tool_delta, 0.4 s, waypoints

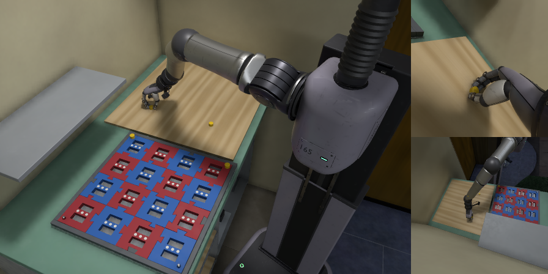R -219 810 1037, -6 100 -3, -95 -5 30, 12, tips 13 27 105, 20 52 105, 5 52 105, -8 35 50. Base. Camera 1655, 0 69 73, 100 0 0

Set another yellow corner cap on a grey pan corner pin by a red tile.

R500501489500500500488t500506499i500499499m500498499r500500500 B500500500
